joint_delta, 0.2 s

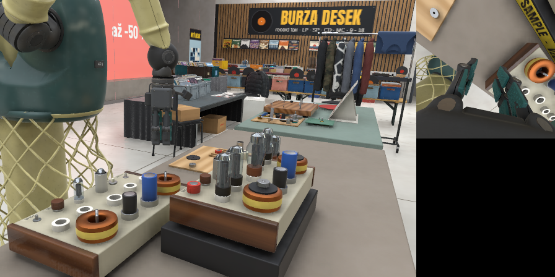R joints 141 16 5 128 -52 -21 27, 569 -254 167, 0 -1 -100, 29 -96 1, 44. Torso joints 723. Base. Camera 942 -1129 409, -25 94 -25, 96 27 4

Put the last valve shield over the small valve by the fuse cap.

R475472552476514487506497 B500500500
